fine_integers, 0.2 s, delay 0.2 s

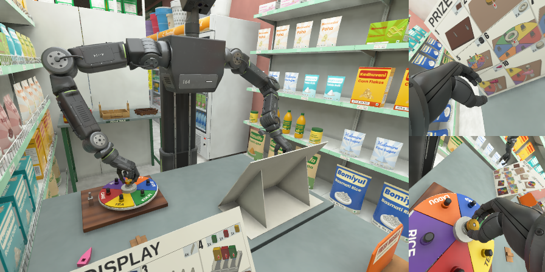R 183 -349 88, 1 1 -100, 29 96 1, 22, tips 12 21 104, 20 56 105, 5 55 105, -8 34 50, -18 33 45. L 379 319 122, 0 0 -100, -97 -26 0, 31, tips 13 -17 105, 20 -61 106, 6 -61 106, -9 -34 56, -18 -33 50. Base. Camera 970 -470 540, -81 49 -32, 50 86 3
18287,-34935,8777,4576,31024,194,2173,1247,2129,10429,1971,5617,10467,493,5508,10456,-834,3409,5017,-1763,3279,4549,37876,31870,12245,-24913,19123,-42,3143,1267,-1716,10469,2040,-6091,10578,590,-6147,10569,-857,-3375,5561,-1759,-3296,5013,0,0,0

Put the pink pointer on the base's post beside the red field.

18121,-35004,8683,10175,29767,18,627,1350,3659,10045,1866,5054,10375,487,4937,10271,-834,3509,4917,-1761,3380,4400,37844,31932,12233,-24916,19124,-49,3098,1337,-1709,10448,2037,-6096,10576,587,-6152,10566,-860,-3374,5553,-1731,-3298,5031,-8,-11,0
